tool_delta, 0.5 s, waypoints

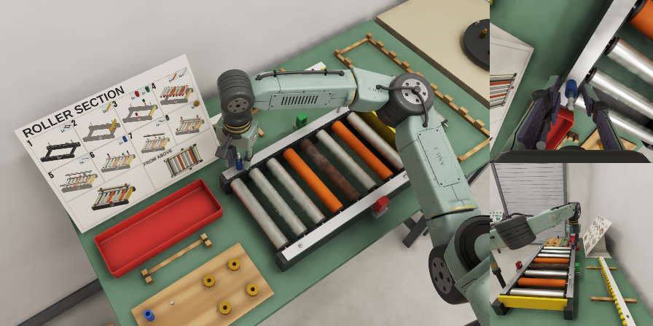R -30 860 570, 0 100 1, 90 0 -44, 32. Base. Camera 1815, -1 84 55, 100 2 0

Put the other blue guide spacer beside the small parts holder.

R500501503500500500475 B500500500
